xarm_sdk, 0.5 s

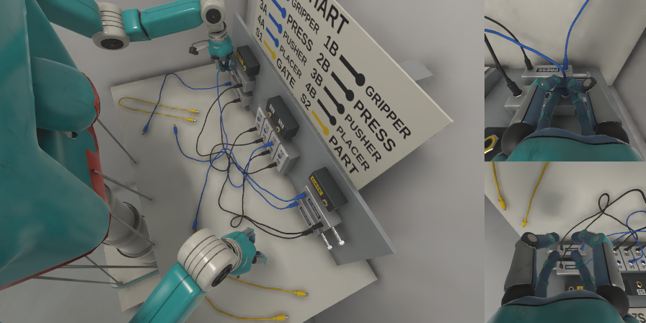R 331 -280 161, 44 1 -90, 63 71 31, 30, tips 0 -22 123, 22 0 123, 0 22 123, -22 0 123. L 512 314 152, 19 -1 -98, -68 72 -14, 6, tips 0 6 121, 8 0 122, 0 -13 124, -13 0 124. Base. Camera 237 -331 764, 26 40 -88, 91 -40 9
right.set_servo_cartesian([331.4, -280.3, 161.1, 160.8, 18.1, 132.4])
right.set_gripper_position(203)
right.move_thumb(0.0, -21.5, 122.7)
right.move_index(21.6, 0.0, 122.9)
right.move_middle(0.0, 22.0, 123.4)
right.move_ring(-22.3, 0.0, 122.7)
left.set_servo_cartesian([511.7, 314.2, 151.6, -172.1, 7.4, -135.4])
left.set_gripper_position(39)
left.move_thumb(0.0, 6.1, 121.2)
left.move_index(7.6, 0.0, 122.0)
left.move_middle(0.0, -13.2, 123.7)
left.move_ring(-13.0, 0.0, 124.0)
base.move(0.0, 0.0, 0.0)

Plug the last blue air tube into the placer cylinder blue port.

right.set_servo_cartesian([333.9, -280.4, 160.2, 160.9, 18.0, 132.4])
right.set_gripper_position(204)
right.move_thumb(0.0, -21.8, 122.5)
right.move_index(21.7, 0.0, 122.9)
right.move_middle(0.0, 22.0, 123.6)
right.move_ring(-22.3, 0.0, 122.6)
left.set_servo_cartesian([514.2, 314.0, 155.4, -171.3, 8.2, -135.3])
left.set_gripper_position(0)
left.move_thumb(0.0, -6.2, 113.0)
left.move_index(-12.2, 0.0, 107.7)
left.move_middle(0.0, 11.9, 107.4)
left.move_ring(11.6, 0.0, 107.4)
base.move(0.1, 0.0, 0.0)
